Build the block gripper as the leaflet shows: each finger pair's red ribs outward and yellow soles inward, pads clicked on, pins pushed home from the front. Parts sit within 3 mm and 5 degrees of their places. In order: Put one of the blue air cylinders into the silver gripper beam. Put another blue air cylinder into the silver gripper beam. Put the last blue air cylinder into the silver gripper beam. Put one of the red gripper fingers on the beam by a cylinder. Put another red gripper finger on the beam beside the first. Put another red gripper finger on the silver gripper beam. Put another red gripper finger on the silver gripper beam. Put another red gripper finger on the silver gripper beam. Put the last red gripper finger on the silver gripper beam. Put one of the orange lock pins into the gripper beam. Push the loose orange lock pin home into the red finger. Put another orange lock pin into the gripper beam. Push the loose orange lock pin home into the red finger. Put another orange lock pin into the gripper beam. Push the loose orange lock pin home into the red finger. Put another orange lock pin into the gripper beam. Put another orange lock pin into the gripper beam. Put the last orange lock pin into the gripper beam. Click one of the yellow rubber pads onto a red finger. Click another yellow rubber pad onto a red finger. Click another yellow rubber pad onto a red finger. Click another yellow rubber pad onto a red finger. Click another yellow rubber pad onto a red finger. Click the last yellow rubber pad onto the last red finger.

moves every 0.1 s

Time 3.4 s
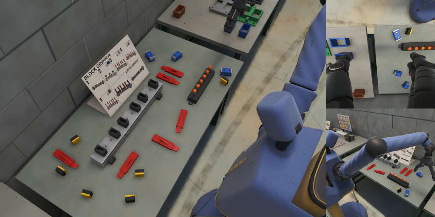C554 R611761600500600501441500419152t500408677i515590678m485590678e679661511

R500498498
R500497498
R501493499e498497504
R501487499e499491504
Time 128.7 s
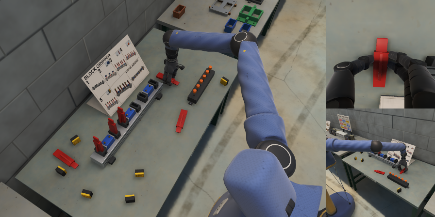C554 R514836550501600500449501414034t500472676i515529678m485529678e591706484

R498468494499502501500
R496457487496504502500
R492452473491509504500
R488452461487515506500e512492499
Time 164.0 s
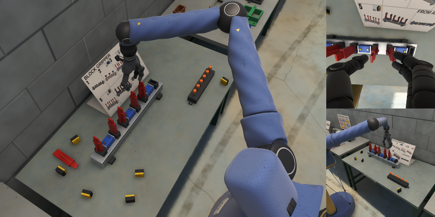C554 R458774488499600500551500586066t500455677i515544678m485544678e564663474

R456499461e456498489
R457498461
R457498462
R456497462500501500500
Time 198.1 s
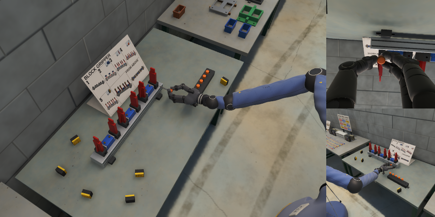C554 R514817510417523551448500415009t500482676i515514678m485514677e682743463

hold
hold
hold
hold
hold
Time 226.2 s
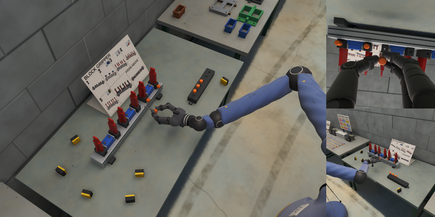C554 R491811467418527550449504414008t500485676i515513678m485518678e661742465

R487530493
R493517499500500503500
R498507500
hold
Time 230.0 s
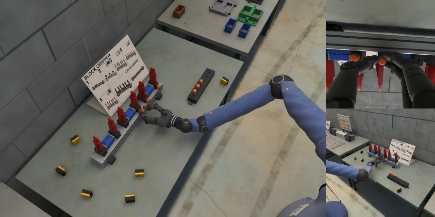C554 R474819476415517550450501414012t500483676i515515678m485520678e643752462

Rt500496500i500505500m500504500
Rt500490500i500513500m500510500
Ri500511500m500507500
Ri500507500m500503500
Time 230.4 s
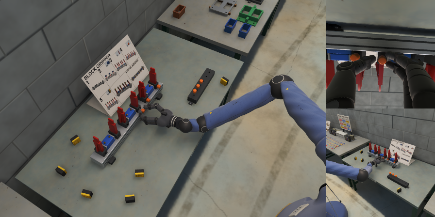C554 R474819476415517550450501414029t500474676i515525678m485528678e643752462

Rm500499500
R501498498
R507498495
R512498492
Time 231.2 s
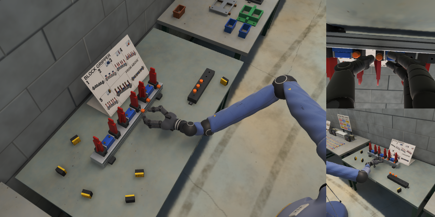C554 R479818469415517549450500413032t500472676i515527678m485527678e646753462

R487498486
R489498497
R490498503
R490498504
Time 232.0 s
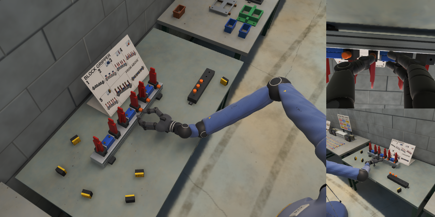C554 R473818467415517550449501414031t500473676i515527678m485527678e641755460

R508498494t500498501e506496502
R512498492
R509498494t500500501
Rt500501500
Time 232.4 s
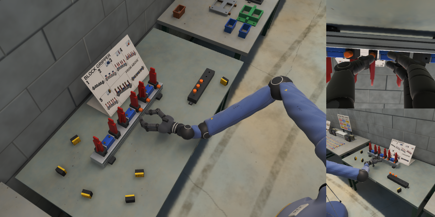C554 R476818465415517550450501414033t500471677i515527678m485527678e643754461

Rt500501500
hold
hold
hold
R508489496498500501500t500492500i500507500m500508500
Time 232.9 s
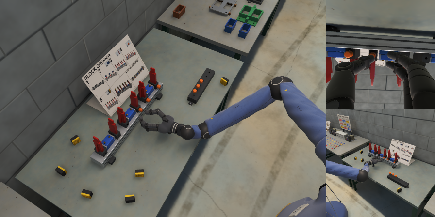C554 R476818465415517550450501414032t500472677i515527678m485527678e643754461

R517479497495500503500t500491500i500508500
R525468508485500508500m500507500e540483508
R530463520474499513500e554479508
R535471529467498516500e561483504
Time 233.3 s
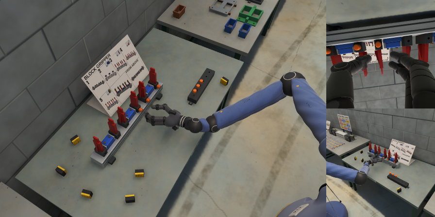C554 R486806469413517546451475416049t500463677i515535678m485534678e659748464

R539485532463498517500e560490499
R540494534461498517500e556492496
R540498534460498516500e551494494
R540499534459498514500e547493493
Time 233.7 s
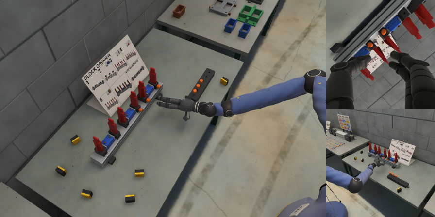C554 R503802483407516534466423446049t500463677i515535678m485535678e684744462

R541499534458498513500e543493492
R542498535457498512500e538493492
R542499535457498511500e533494492
R542499536457498509500
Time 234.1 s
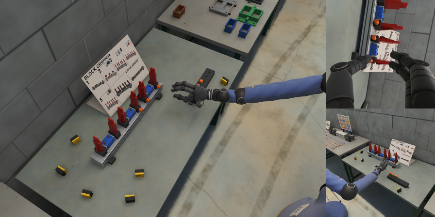C554 R522803498404516521485401506049t500463677i515535678m485535678e701741458

R541498536456497508500
R541499535456497507500
R541498535456498505500e515500494
R541498535456498504500e511501495
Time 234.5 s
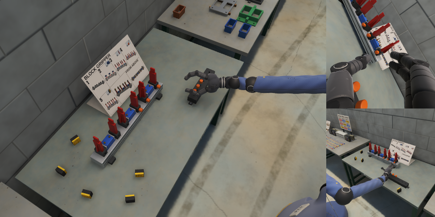C554 R540803514401514508494426567049t500463677i515535678m485535678e711740455

R540498535456498503500e506505496
R539506533457497501500e500511497
R538513533459497500500e494516498
R528519524469498499500e489521499
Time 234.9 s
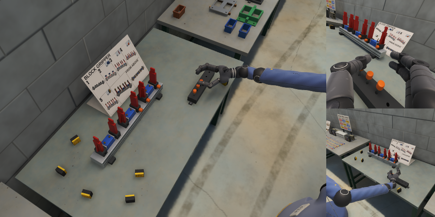C554 R558806529401512495493482598049t500463677i515535678m485535678e713743453

R516520514482499499500e489522498
R507513505492500500500
hold
R499498498500500500500
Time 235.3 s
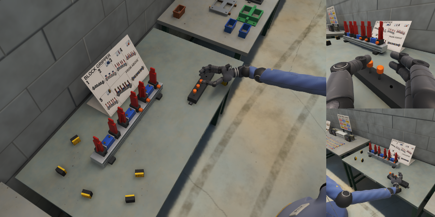C554 R563812533401511492492500600049t500463677i515535678m485535678e711748453

hold
hold
hold
hold
R500505499t500506500i500494500m500495500
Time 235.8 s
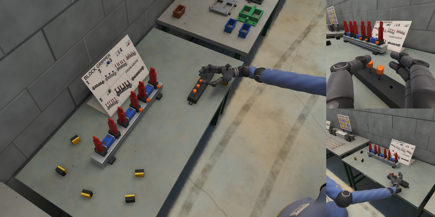C554 R563812533401511492492500600049t500463677i515535678m485535678e710748453

R500512499e492518497
R499520500t500506500m500495500e490525495
R499524500t500506500i500494500m500495500e489525495
R499519499t500506500i500495500m500495500e490519496
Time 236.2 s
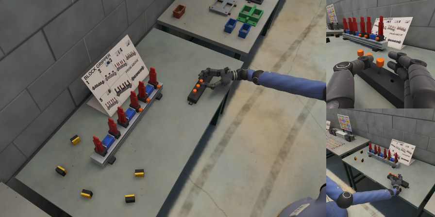C554 R562821533401511491491500600036t500470677i515529678m485529678e707756451

R500511498t500506500i500494500m500495500
R500503498t500506500i500494500m500495500
Rt500506500i500494500m500495500
R500498499t500506500i500494500m500495500
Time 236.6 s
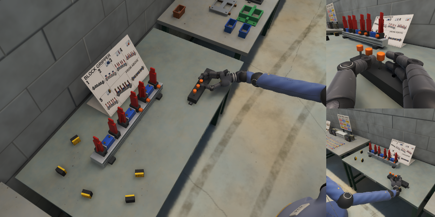C554 R563824533401511492492500600022t500478677i515522678m485523678e706758451

Rt500506500i500494500m500495500
Rt500501500i500499500m500495500
Rt500500499m500495500
Rm500495500
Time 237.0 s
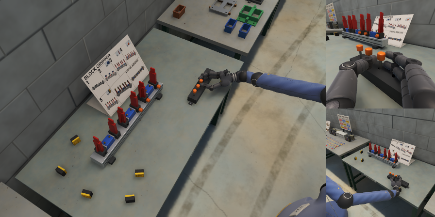C554 R563824533401511492492500600017t500479677i515521679m485517678e706758451

Ri500499499m500495500
R500497499m500495500
R500493499m500495500
R500488499t500504499i500496499m500498499
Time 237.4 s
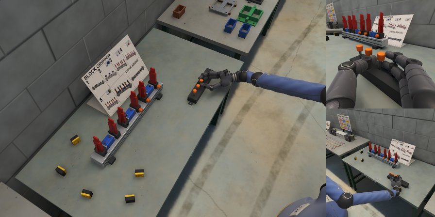C554 R562823533401511492492500600016t500479677i515520678m485513679e707758451

R500483498t500509497i500493498m500496498
R500478498t500513495i500489496m500493496
R501467499t500513495m500491496
R501457499i500489496
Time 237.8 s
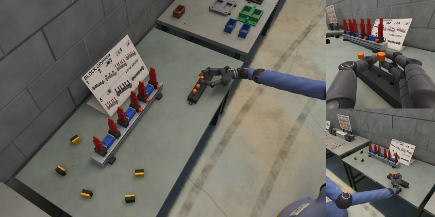C554 R563814533401511492492499600013t500481676i515519678m485512678e710753451

R499451497e510478503
R497450495502499499500
R488456487510498496500
R478466476519497492500
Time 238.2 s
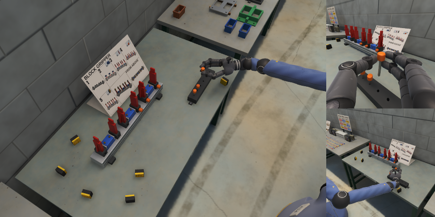C554 R560794531401514492491493599013t500481676i515519678m485512678e716741452

R468480466527495489500e498479506
R463491459531493487500e490486508
R460496457532490485500e483485510
R460495458532488484500e476482513
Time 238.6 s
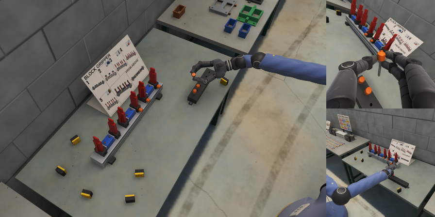C554 R544790515407536494476454586013t500481676i515519678m485512678e714733455

R460496458531486484500
R461496458530485484500
R460496457529483484500
R460496457528481483500e447481517
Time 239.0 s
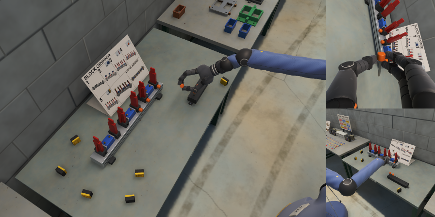C554 R527790497420559496447431549013t500481676i515519678m485512678e698727462

R459496458526480483500e438477517
R459496458525479483500e433477514
R459496457523477482500e425474511
R459496458521476482500
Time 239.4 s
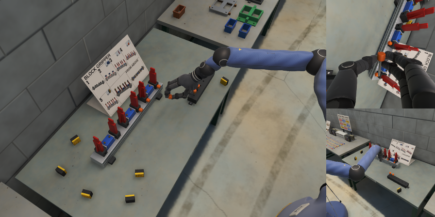C554 R509789479438579500421438501013t500481676i515519678m485512678e670716468

R461497460519476483500
R462497462517476484500
R464502463514477484500e419467490
R466508465512478485500e422467485
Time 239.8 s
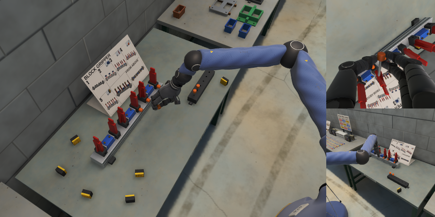C554 R493790463459591503417464457013t500481676i515519678m485512678e636703467

R467512468511478485500e423477480
R468520469509478486500e424489476
R467526470507479486500
R469531471507480487500
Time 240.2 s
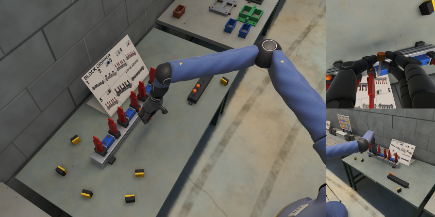C554 R479800450478597504432488428013t500481676i515519678m485512678e603696458

R471536474506481488500
R477536479504485491500
R487527489502492495500e469513482
R497516497e488510493
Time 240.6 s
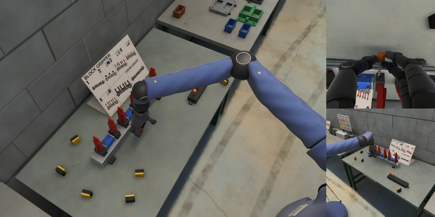C554 R469815443491599506449501414013t500481676i515519678m485512678e581700446

R500505499e497504498
Re497503498
hold
hold
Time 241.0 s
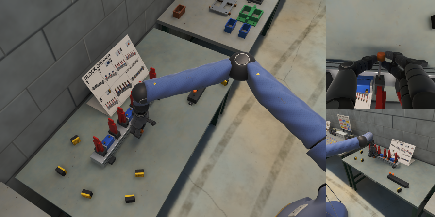C554 R469816442490599507449501414013t500481676i515519678m485512678e581701446

hold
hold
R501499499
hold
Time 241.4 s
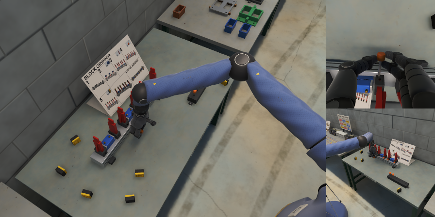C554 R469817443490599507449501414013t500481676i515519678m485512678e581701446

hold
R498498499500499501500
R497499500500498501500
R496499502501498501500
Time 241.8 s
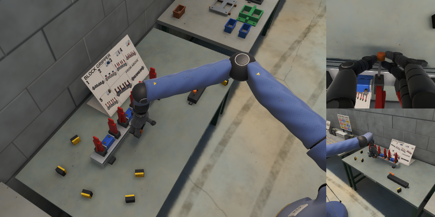C554 R468817443489599507451500413013t500481676i515519678m485512678e581701446

R494499502501498501500
R494499502
R495499501500499500500
R495499501
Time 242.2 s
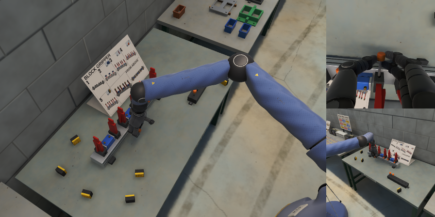C554 R465817444489599507452500412013t500481676i515519678m485512678e579701445

R495498501
hold
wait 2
R500499499
R500499499
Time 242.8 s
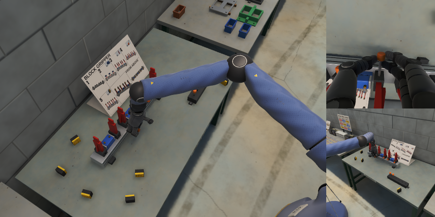C554 R464817445489599507452501412013t500481676i515519678m485512678e578702444

hold
hold
R494498502
R488498506
R485498507500500499500
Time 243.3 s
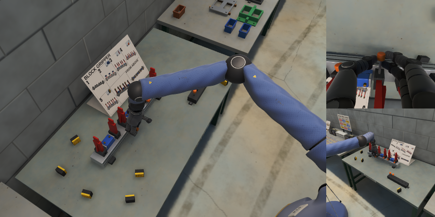C554 R462817447489599507452500412013t500481676i515519678m485513678e576702443

R486498506
R492498503
hold
hold
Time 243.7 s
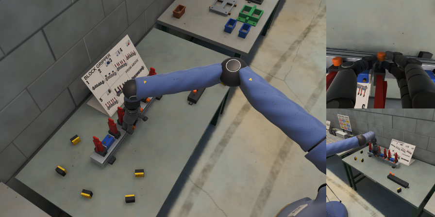C554 R458817449490599506452501412013t500481676i515519678m485513678e572702440

R500499499
hold
hold
hold
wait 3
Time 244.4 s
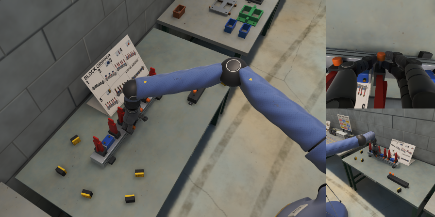C554 R458817449489599507452501412013t500481676i515519678m485513678e572703440

hold
Rt500506498i500494498m500495498
Rt500501500i500499500m500499500
Rt500498500i500502500m500502500
Rt500497500i500503500m500503500
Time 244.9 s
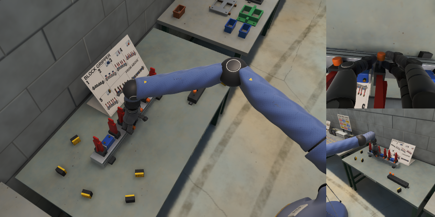C554 R458817449489599507452501412016t500479677i515521679m485514678e572703440

Rt500496500i500504500m500504500
Rt500493500i500507500m500512500
Rt500495500i500504500
hold
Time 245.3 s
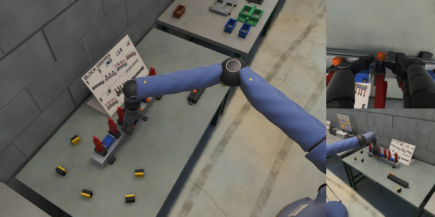C554 R458817449489599507452501412030t500473677i515527678m485524678e572703440

Rt500499500
hold
R501499498
R507499495
R514499491
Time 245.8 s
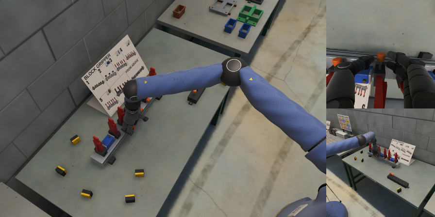C554 R459817448489599507452501412032t500472677i515527678m485526678e573703441

R519498488
R522498488
R519499491e513498509
R514499497
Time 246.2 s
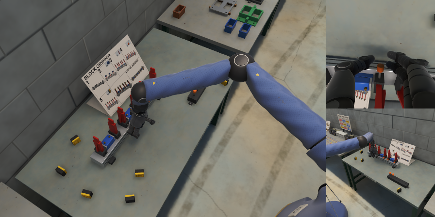C554 R467817444489599507452501412032t500472677i515527678m485526678e581701446

R511498506
R510498515
R504497513
R496498507
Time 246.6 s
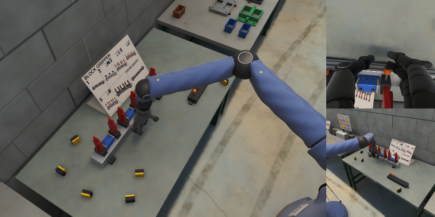C554 R471817449489599507452501412032t500472677i515527678m485526678e584701448

R490498505
R488498505
R488498505
R489499505
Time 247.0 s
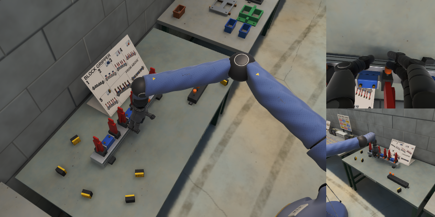C554 R466816452490599506452501412032t500472677i515527678m485526678e580701446

R492499503
R496498501
R502498498
R507498495
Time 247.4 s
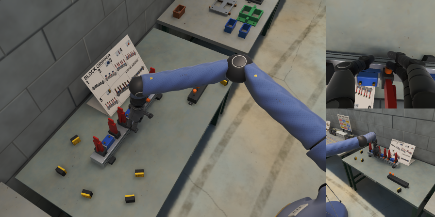C554 R465816453490599506453501412032t500472677i515527678m485527678e579702445

R511499493
R513499491
R509498493
hold
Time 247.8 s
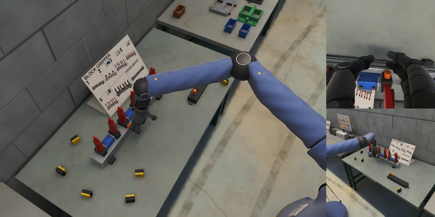C554 R469816450489599507452501412032t500472677i515527678m485527678e583701447

hold
hold
R500499499
hold
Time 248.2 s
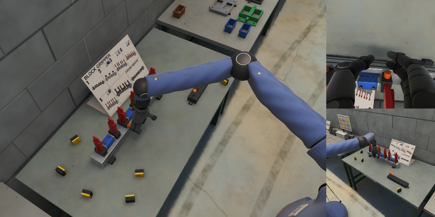C554 R469816450489599507452501412032t500472677i515527678m485527678e583701447

hold
hold
R505495507t500492500i500508500m500508500
R511490516500501501500t500491500e510495506
R517476521498505504500m500507500
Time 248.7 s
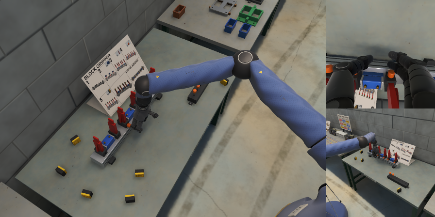C554 R471815454489599507452501412043t500467677i515532679m485532678e586700449

R522465522495511507500
R527469522492516509500e554493526
R530479523490520511500e562503527
R531487523488522512500e567516526
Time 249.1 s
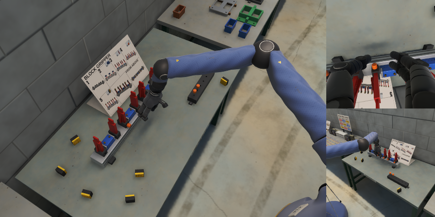C554 R482803464476597501434484426049t500463677i515535679m485535678e609697460

R532495524486523513500e570526523
R533499526484523513500e572533519
R536501528481524513500e574535515
R538501529479524514500e577536509
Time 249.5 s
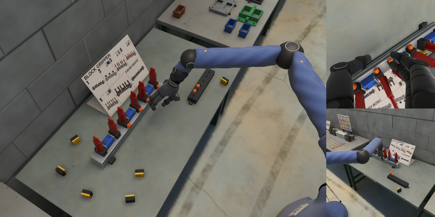C554 R497802475457590491419457460049t500463677i515535679m485535678e641708468

R539500530477524514500e575536504
R540500531475524513500
R540501531473523512500
R540501532471521511500
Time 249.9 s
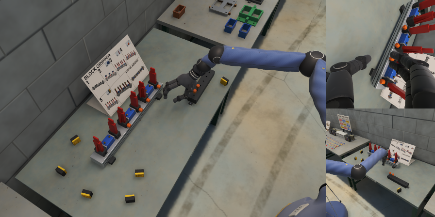C554 R514802489435574481424436511049t500463677i515535679m485535678e672722468

R539501532470519511500e548528490
R540502532469518510500
R540501531468516509500
R540502531466514509500
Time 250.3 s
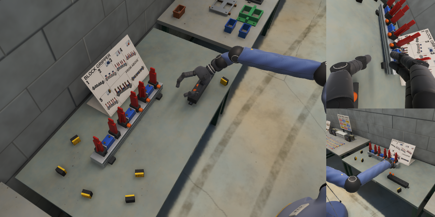C554 R531802503420552472442443558049t500463677i515535679m485535678e692733463

R539502532465512508500
R539503532465511508500
R538509531465509507500
R537518529467506506500
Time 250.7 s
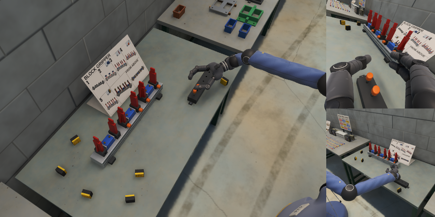C554 R549803517410526465459477588049t500463677i515535679m485535678e698746458

R527523520475503505500
R515524511484502504500
R506515504493501502500
hold
